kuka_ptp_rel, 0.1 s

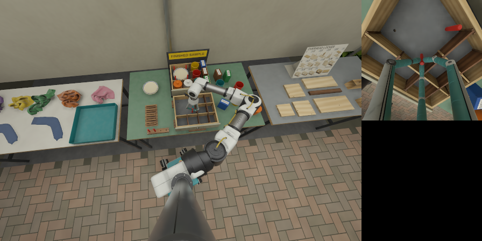R joints 77 72 -86 106 -99 84 -49, 441 -345 89, -1 -4 -100, -11 -99 4, 7, tips 0 -9 199, 8 5 199, -9 6 199. Torso joints 383. Base. Camera 44 -35 1082, 32 -15 -93, -44 -90 0

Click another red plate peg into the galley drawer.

GRIP(3.4)
